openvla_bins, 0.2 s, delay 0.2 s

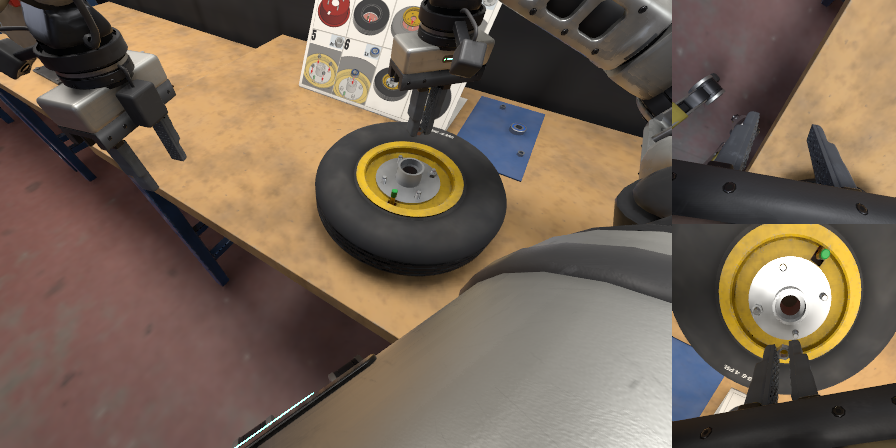R 129 -151 428, 0 58 81, -97 19 -13, 12. L -234 -78 374, 0 59 81, 30 -77 56, 50. Base. Head -32 54. Camera 409, 0 -59 -81

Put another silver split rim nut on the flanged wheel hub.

118 144 134 128 103 93 1 128 128 128 128 128 128 117 128 128 128 128 128
